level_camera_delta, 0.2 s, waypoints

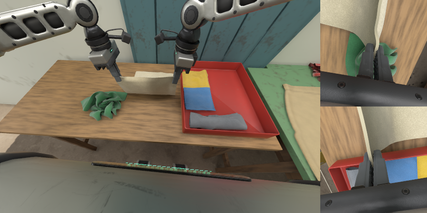R 60 307 319, -14 99 -8, 5 8 100, 3. L -170 307 332, 13 99 -9, -6 -9 -99, 4. Base. Head 5 58. Camera 1270, 0 85 53, 100 0 0

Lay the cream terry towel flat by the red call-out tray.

R498528469487499501499 L498529470487501500502 B500500500
